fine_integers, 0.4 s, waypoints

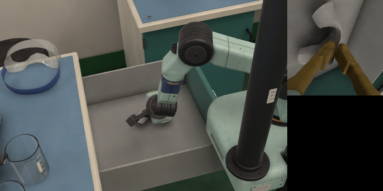R 305 259 65, 69 0 -73, 73 1 69, 2. Camera -449 408 889, 70 -11 -71, -23 -97 -7
30490,25940,6498,17745,17807,6996,248

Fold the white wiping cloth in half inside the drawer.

30882,25929,8241,18507,18582,6056,597
